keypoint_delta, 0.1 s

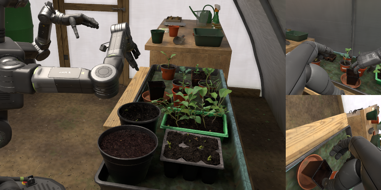R -29 419 1256, 48 88 1, -20 9 98, 52, tips 15 13 125, 24 80 125, 6 80 126, -10 40 66, -21 39 60. L -273 270 1367, 65 60 -47, -75 41 -52, 96, tips 15 12 123, 21 -106 124, 4 -106 125, -13 -107 122, -28 -104 102. Camera 617, 1 41 91, 100 -2 0

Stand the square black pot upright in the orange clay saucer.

R491497493501499495499500504t500500500i500500500m500499500r500500500l500500500 L500500500500500500500500500
